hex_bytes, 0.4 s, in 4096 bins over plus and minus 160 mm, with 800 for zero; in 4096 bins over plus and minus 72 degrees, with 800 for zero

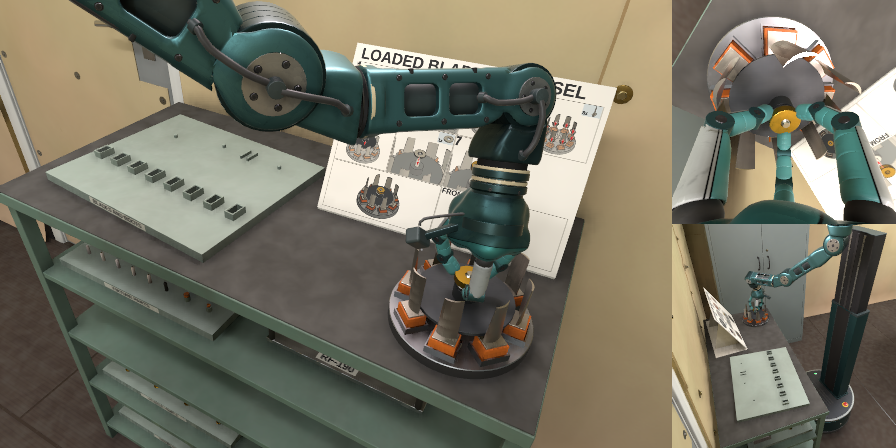R 194 435 482, 6 97 24, 19 -24 95, 31, tips 0 -23 152, 21 12 152, -20 12 152. Base. Camera 523, 2 59 80, 100 -4 0

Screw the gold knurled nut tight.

80B7F78018036B8D19E47800800800800800800800800800800800800
